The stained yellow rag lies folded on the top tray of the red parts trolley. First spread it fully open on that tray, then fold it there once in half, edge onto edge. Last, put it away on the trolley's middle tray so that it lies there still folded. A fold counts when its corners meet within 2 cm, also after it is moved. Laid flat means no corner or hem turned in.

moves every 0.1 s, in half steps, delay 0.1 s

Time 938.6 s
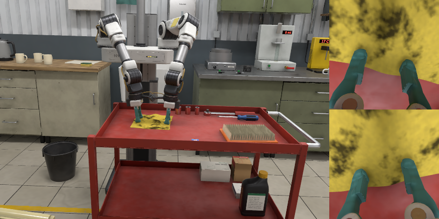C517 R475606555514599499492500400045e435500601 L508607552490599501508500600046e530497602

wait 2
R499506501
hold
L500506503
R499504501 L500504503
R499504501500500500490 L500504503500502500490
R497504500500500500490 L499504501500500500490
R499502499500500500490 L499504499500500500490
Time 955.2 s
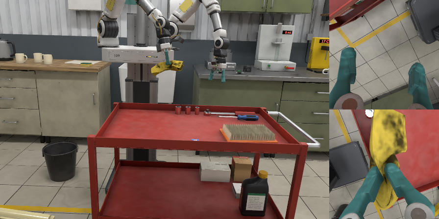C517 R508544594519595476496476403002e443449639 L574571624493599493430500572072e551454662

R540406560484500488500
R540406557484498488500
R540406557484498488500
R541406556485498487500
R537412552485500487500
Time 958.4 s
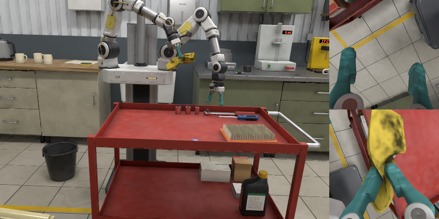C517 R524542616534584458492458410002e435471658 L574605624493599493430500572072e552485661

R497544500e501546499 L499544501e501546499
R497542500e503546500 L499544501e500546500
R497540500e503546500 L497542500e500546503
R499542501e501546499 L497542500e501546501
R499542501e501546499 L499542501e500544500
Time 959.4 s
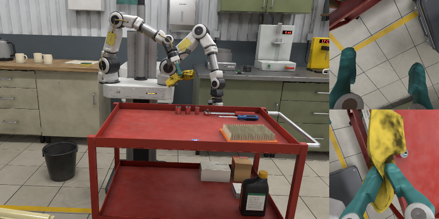C517 R524565616534584458492458410002e435493658 L574627624493599493430500572072e552508661

R497542500e503546500 L500542500e500544500
R497544500e501546499 L499544501e501546499
R497544500e501546499 L499544501e500546500
R499544501e501546499 L497544500e500546500
R499542501e503546500 L500542500e499546501
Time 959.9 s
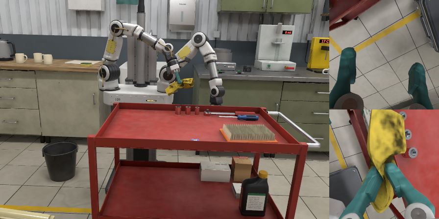C517 R524576616534584458492458410002e435504658 L574638624493599493430500572072e552519661

R497536500e500546500 L500536500e497542503
R497528500e499542501 L499528501e493536505
R497520500e500530500 L497520500e496526504
R499512501e503516500 L499510501e499516501
hold
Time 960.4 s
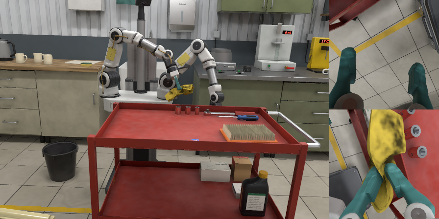C517 R524583616534584458492458410002e434515659 L574646624493599493430500572072e551528662

hold
hold
L497500500
R497502500 L497504500
R497508500e501512499 L497510500e503512500
R497518500e501520499 L500516500e501520501
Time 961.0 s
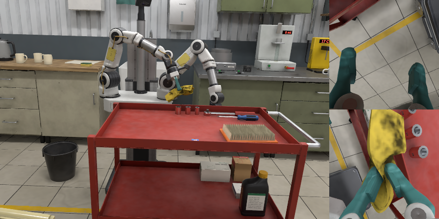C517 R524584616534584458492458410002e434515659 L574647624493599493430500572072e551529662

R499526501e501530499 L500524500e499530501
R499532501e503536500 L500532500e500536500
R497540500e503542500 L499540501e500542500
R497548500e504546498 L499548501e504548498
R497554500e506548497 L497554500e508552497
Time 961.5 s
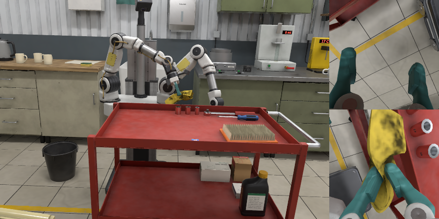C517 R524593616534584458492458410002e434522659 L574655624493599493430500572072e551536662

R500552500e506546497 L499552499e507552498
R500550500e504546498 L499548499e504550498
R499544501e503546500 L499544501e501546499
R496544502e501546499 L499544501e500546500
R497544500e501546499 L499544501e500546500
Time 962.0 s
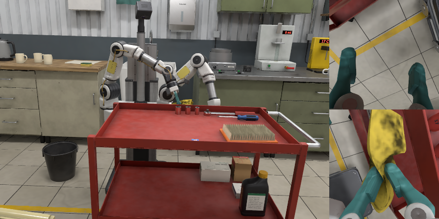C517 R524605616534584458492458410002e435534658 L574668624493599493430500572072e552548661

R497542500e501546499 L499542499e500546500
R499542501e503546500 L499542499e500546500
R499542501e503546500 L499542501e499546501
R499544499e503546500 L499544501e501546501
R497544500e501546499 L499542501e501546501
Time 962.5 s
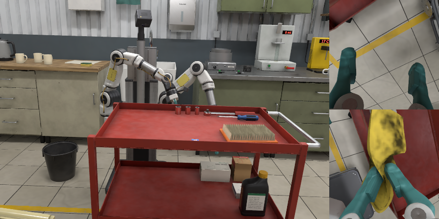C517 R524616616534584458492458410002e435545658 L574679624493599493430500572072e552560661

R499542501e501546499 L499542499e500546500
R499544501e501548499 L500544500e501548499
R499544499e503546500 L500544500e500546500
R499546499e503546500 L499546501e503548500
R499544501e501546499 L497544500e500546500
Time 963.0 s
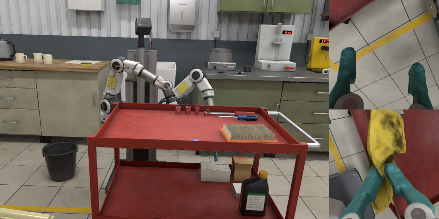C517 R524628616534584458492458410002e435556658 L574690624493599493430500572072e552571661

R499546501e501546499 L497546500e501548499
R497544500e501546499 L500544500e500546500
R497542500e501546499 L500540500e499544501
R499542501e503546500 L500542500e499544501
R497544500e503546500 L499544501e501546501
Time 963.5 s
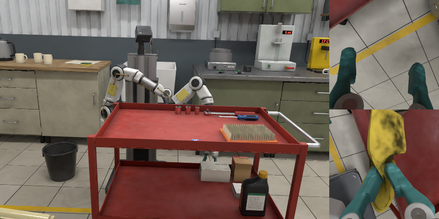C517 R524639616534584458492458410002e435568658 L574701624493599493430500572072e552582661

R500544500e503546500 L499546501e503546500
R499544501e501546499 L500544500e500546500
R499546501e501546499 L499544499e500546500
R497544500e501546499 L500542500e500546500
R499542499e503546500 L499542501e500544500
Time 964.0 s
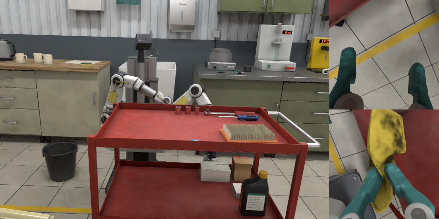C517 R524651616534584458492458410002e435579658 L574713624493599493430500572072e552594661

R499542499e503546500 L499542501e500546500
R499542501e503546500 L497544500e501546501
R499542501e501546499 L500542500e501546501
R499540501e501546499 L500540500e499544501
R499536499e500546500 L500536500e496542502
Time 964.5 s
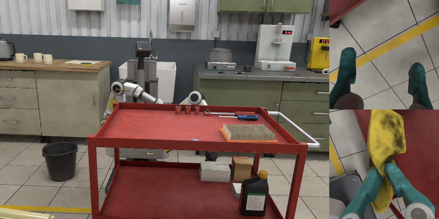C517 R524661616534584458492458410002e435590658 L574724624493599493430500572072e552605662

R499530499e499542501 L499530499e493538505
R499522501e500530500 L500522500e496528504
R499514501e501518501 L499512501e499516501
hold
hold
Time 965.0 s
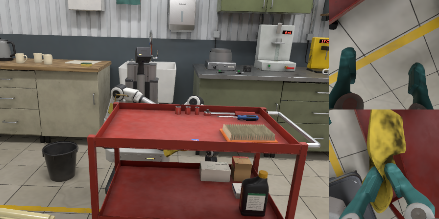C517 R524667616534584458492458410002e434599659 L574730624493599493430500572072e551613662

L500500500
hold
hold
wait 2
R497498497500504500500
R485492478503514494500
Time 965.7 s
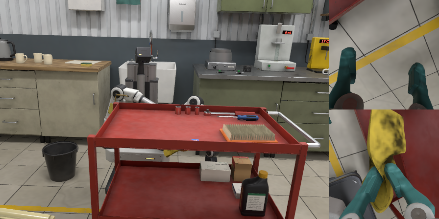C517 R524668616534584458492458410002e434599659 L574730624493599493430500572072e551613662

R471486458505528488500
R463484445506534484500
R462484444506538484500
R462484444506538484500
R460486443506538484500
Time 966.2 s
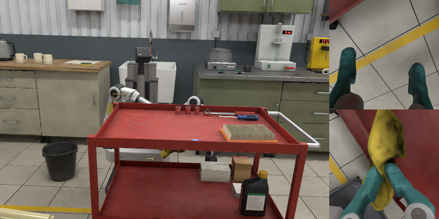C517 R517664605532582453465464413002e432598659 L574730624493599493430500572072e551613662

R462492441506536484500
R462500441505536483500
R462508438505536483500
R462514438505538483500
R460520437506538484500
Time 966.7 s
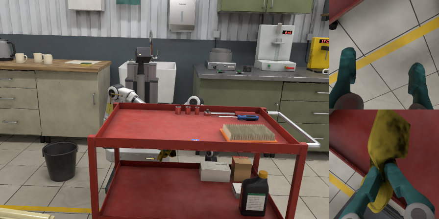C517 R508664590528581448436476427002e430598658 L574730624493599493430500572072e551613662

R460526437511536485500
R462534438518530489500
R466544439524526495500
R473552446525520499500
R481554453527516500500
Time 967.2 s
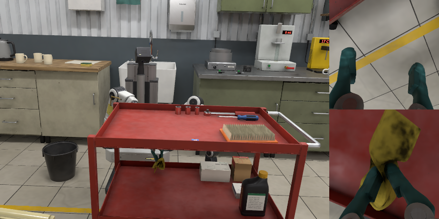C517 R499673574521586453417491445002e433600651 L574730624493599493430500572072e551613662

R490552464526510502500
R497550473521506503500
R502544480517502505500
R505538486513500504500
R504534490510500501500
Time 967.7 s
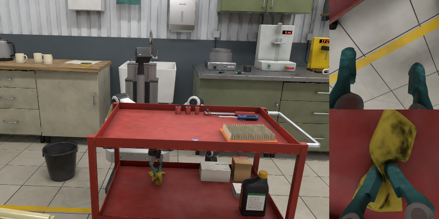C517 R497686566516594469413498450002e439607637 L574730624493599493430500572072e551613662

R501528496507500501500
R500518500
hold
hold
hold
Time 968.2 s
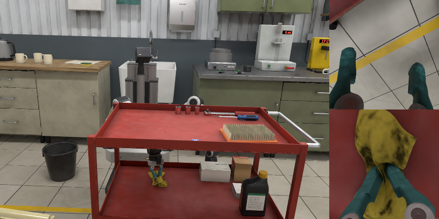C517 R498691565515595473413500450002e442611633 L574730624493599493430500572072e551613662

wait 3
R501500501500500500510
R506500503500500500508
R510500507500500500519
R512498508
R512498508499500499530
R510498507
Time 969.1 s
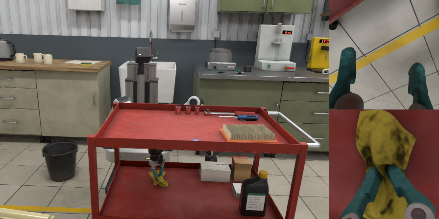C517 R500691566515595474414499450011e442611633 L574730624493599493430500572072e551613662

R509500508500500500518
R510500509
R512500508500500500511
R512498508
R509498505
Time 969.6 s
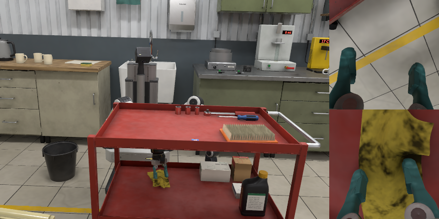C517 R503691568515595473413499450053e444611634 L574730624493599493430500572072e551613662

hold
hold
hold
R497476503497500497518
R493454507496500496500
